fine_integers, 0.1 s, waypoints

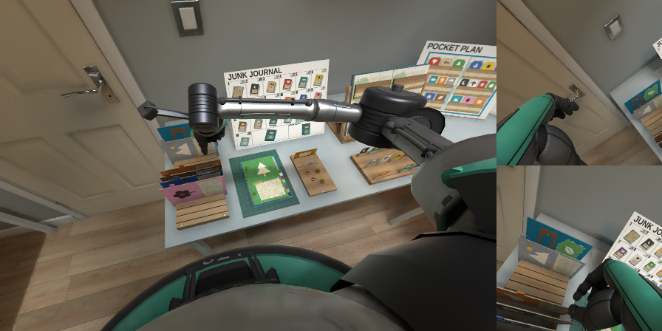R 433 19 180, -8 15 -98, 98 -19 -11, 0, tips 15 36 125, 16 58 125, 7 43 74, -10 40 66, -21 39 59. L 407 274 507, 0 0 -100, -100 0 0, 96, tips 15 12 123, 21 -106 124, 4 -106 125, -13 -107 122, -28 -104 102. Base. Head -14 54. Camera 83 -18 578, 54 -14 -83, -25 -97 1
43310,1865,17954,-22956,-18831,-492,0,1517,3604,12458,1615,5752,12523,654,4332,7382,-951,4038,6565,-2149,3923,5942,40655,27422,50671,22213,-22207,-36,9600,1506,1199,12309,2110,-10568,12423,398,-10622,12529,-1254,-10689,12155,-2814,-10439,10221,0,0,0,-2486,9472

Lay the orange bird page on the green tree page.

43411,3417,17484,-22904,-19966,-666,0,1517,3652,12432,1560,5722,12570,653,4326,7385,-956,4029,6644,-2132,3882,5956,40657,27372,50699,22220,-22208,-17,9600,1506,1199,12309,2110,-10568,12423,398,-10622,12529,-1255,-10689,12155,-2814,-10438,10221,52,-21,5,-2487,9442
